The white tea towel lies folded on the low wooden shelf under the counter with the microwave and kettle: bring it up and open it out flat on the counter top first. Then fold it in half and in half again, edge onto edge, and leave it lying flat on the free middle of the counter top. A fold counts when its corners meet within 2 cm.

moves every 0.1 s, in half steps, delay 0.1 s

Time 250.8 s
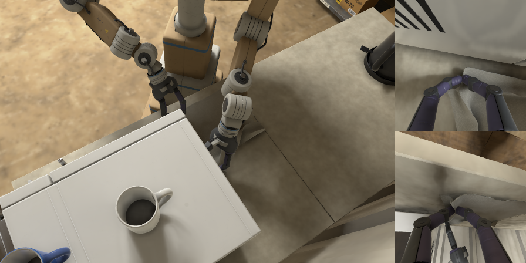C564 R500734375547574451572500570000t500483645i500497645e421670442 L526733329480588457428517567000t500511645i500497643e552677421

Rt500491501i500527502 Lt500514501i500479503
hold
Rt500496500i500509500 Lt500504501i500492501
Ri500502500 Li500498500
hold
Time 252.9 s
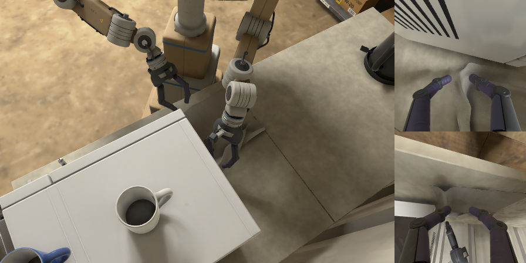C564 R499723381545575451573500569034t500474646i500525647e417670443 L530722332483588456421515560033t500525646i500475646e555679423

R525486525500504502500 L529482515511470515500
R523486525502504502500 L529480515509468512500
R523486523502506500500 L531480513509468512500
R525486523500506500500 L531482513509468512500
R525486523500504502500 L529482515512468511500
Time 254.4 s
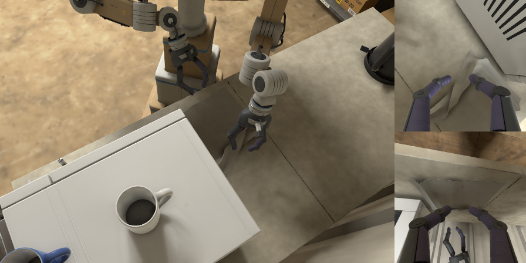C564 R513717393540576449578500562034t500474646i500525647e427674445 L547714339486593465401486503033t500525646i500475646e564680420

R512506505500496500500 L509504522508482500500t500522500i500478501
R516510507500494498500i500507500 L513508531514472501500i500480500
R518510507498494498500 L515508533516468501500
R516510505498494498500 L515508533514470501500
R518510507498492498500 L515508533514470501500
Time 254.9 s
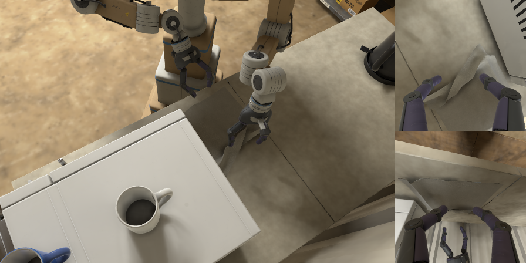C564 R516719394542576450576500564049t500467646i500532647e428673444 L550716344491595470402486484074t500546646i500455647e570680420

R516510507498492500500 L513510533516470501500
R518510507498492498500 L513510533516468501500
R518512507498494498500 L512508535516468501500
R518512507498494498500 L514508535516470501500
R516510505498494498500 L515508533516470501500
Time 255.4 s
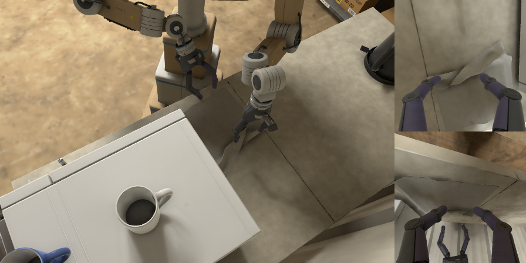C564 R522723395546574452572500570050t500467646i500533647e430673443 L554720353498599483412490453077t500547646i500453647e578679419

R516510505498492498500 L515510533516470501500
R518512507498492498500 L513510533516470501500
R518512507498494498500 L513510533516470501500e497508514
R512514505498496500500 L511516527512476501500e485514523
R506522506 L505530516e477514521
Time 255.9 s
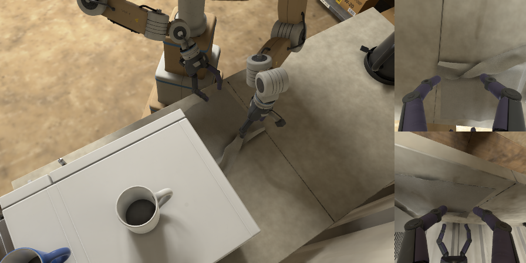C564 R526726395550573454568500574050t500467646i500533647e433673442 L558723361500600496427497432077t500547646i500453647e581679419

R500530504 L500540506e473510515
R498532502 L498540502500500498500e471508511
R498526502 L498532502
R498516504 L498520502
R498506502 L498508502
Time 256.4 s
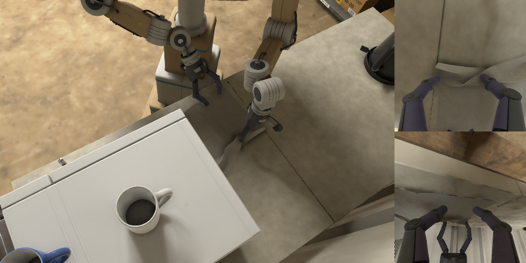C564 R527735396551573454567501574050t500467646i500533647e435673443 L559733363500600499431500428077t500547646i500453647e576682424

R498500502
hold
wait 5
R496498502
hold
hold
